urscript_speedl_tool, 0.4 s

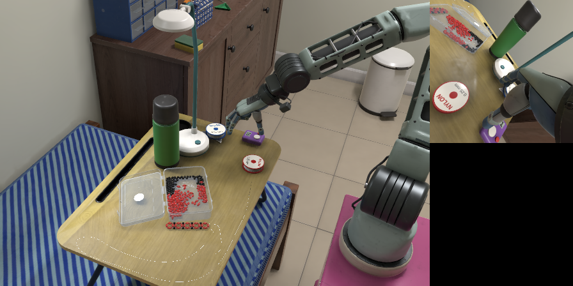R 123 774 1039, 0 100 1, -100 0 3, 77, tips 13 -5 105, 20 84 105, 5 84 105, -8 33 56, -18 33 50. Camera 1109, 3 62 78, 100 -5 0

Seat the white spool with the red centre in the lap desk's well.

speedl(in_tool([0.064, -0.051, 0.008, 0.00, 0.01, -0.57]), a=5)
rq_move(13)
set_thumb([0.000, 0.000, 0.000])
set_index([0.000, 0.000, 0.000])
set_middle([0.000, 0.000, 0.000])
set_ring([0.000, 0.000, 0.000])
set_little([0.000, 0.000, 0.000])
